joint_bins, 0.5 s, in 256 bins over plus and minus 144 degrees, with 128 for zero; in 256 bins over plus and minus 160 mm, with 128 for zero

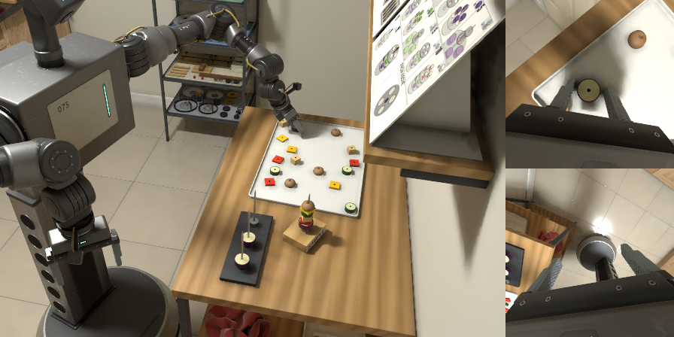R joints 131 47 -119 133 -73 21 -153, 403 -309 224, 0 0 -100, -57 -82 0, 110. L joints 98 82 -124 97 -47 -32 -30, 449 687 23, 35 42 -84, 77 -64 0, 55. Torso joints 780. Base. Camera 1005 -741 1053, -35 69 -63, 88 48 3

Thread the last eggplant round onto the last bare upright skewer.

128 128 128 128 128 128 128 255 128 128 128 128 128 128 128 35 128 128 128 128
